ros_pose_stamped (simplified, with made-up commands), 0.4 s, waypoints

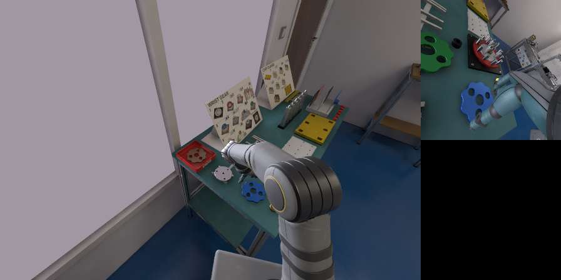R 447 87 867, -6 4 -100, 26 -96 -5, 70, tips 13 -8 104, 18 35 54, 4 115 98. Base. Camera 21 176 1481, 72 15 -68, 20 -98 0
pose: {position: {x: 0.4469, y: 0.0872, z: 0.8671}, orientation: {x: -0.991, y: -0.133, z: 0.026, w: 0.022}}
gripper: {position: 0.0701}
thumb: {thumb_x: 0.0125, thumb_y: -0.0078, thumb_z: 0.1041}
index: {index_x: 0.0175, index_y: 0.0351, index_z: 0.0537}
middle: {middle_x: 0.0035, middle_y: 0.1146, middle_z: 0.0977}
base: {forward: 0.0000, left: 0.0000, turn_left: 0.000}

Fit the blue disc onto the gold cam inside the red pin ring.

pose: {position: {x: 0.4403, y: 0.0760, z: 0.8385}, orientation: {x: -0.994, y: -0.100, z: 0.029, w: 0.023}}
thumb: {thumb_x: 0.0131, thumb_y: -0.0087, thumb_z: 0.1046}
index: {index_x: 0.0175, index_y: 0.0352, index_z: 0.0536}
middle: {middle_x: 0.0027, middle_y: 0.1147, middle_z: 0.0977}
